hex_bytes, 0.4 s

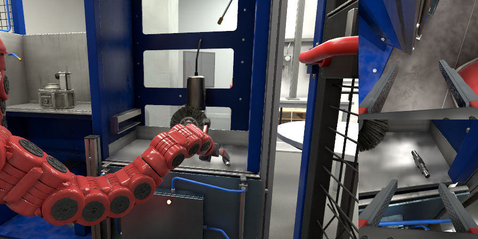R 139 299 841, 39 50 77, 89 0 -45, 80. L -473 632 936, 48 88 -2, 22 -14 -96, 80. Camera 929, 0 18 98, 100 0 0

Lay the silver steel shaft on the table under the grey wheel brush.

7FD8008058008008000007807D6901800800800000
